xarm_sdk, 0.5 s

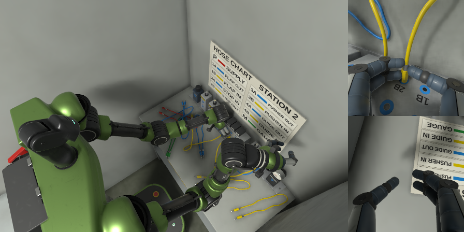R 644 -297 513, 82 0 -57, -15 97 -21, 24, tips 0 -21 145, 12 20 147, -12 20 147. L 695 34 39, 9 -42 -90, 0 91 -42, 5, tips 0 11 128, 12 -10 130, -12 -12 130. Base. Camera 212 -380 1277, 22 48 -85, 83 -54 -10
right.set_servo_cartesian([644.3, -296.7, 513.4, -159.7, 52.3, -154.9])
right.set_gripper_position(159)
right.move_thumb(0.0, -21.0, 145.5)
right.move_index(11.5, 19.9, 147.0)
right.move_middle(-11.5, 19.6, 146.9)
left.set_servo_cartesian([695.0, 33.8, 38.5, -155.2, 4.9, -178.0])
left.set_gripper_position(33)
left.move_thumb(0.0, 10.9, 128.0)
left.move_index(11.5, -10.0, 130.2)
left.move_middle(-11.5, -12.3, 130.1)
base.move(0.0, 0.0, 0.0)

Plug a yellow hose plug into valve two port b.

right.set_servo_cartesian([644.0, -296.7, 513.6, -159.7, 52.3, -154.9])
right.set_gripper_position(160)
right.move_thumb(0.0, -20.9, 145.4)
right.move_index(11.5, 19.5, 147.0)
right.move_middle(-11.5, 19.7, 146.9)
left.set_servo_cartesian([699.9, 33.3, 39.6, -155.2, 4.9, -178.0])
left.set_gripper_position(0)
left.move_thumb(0.0, -4.5, 117.0)
left.move_index(11.5, 1.7, 123.4)
left.move_middle(-11.5, 1.2, 123.2)
